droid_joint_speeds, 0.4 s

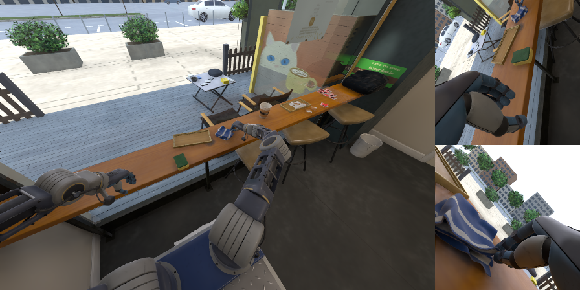R joints 64 86 45 50 41 42 -114, 809 -528 26, 54 18 -82, 78 26 57, 0, tips 11 34 105, 17 43 106, 3 38 105, -11 38 102. L joints 89 53 101 140 116 -32 -169, 540 132 197, 0 0 -100, -75 67 0, 28, tips 12 -19 104, 18 -60 105, 3 -59 105, -10 -60 102. Torso joints 620. Head -28 46. Camera 133 -39 713, 61 -33 -72, -48 -88 0

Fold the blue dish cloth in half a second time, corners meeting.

[-0.01, 0.00, -0.01, -0.02, 0.00, 0.01, 0.01, 1.00, 0.000, 0.000, 0.000, 0.000, 0.000, 0.000, 0.000, 0.000, 0.000, 0.000, 0.000, 0.000, 0.00, 0.00, 0.00, 0.00, 0.00, 0.00, 0.00, 0.65, 0.000, 0.000, 0.000, 0.000, 0.000, 0.000, 0.000, 0.000, 0.000, 0.000, 0.000, 0.000, 0.000, 0.00, 0.00]
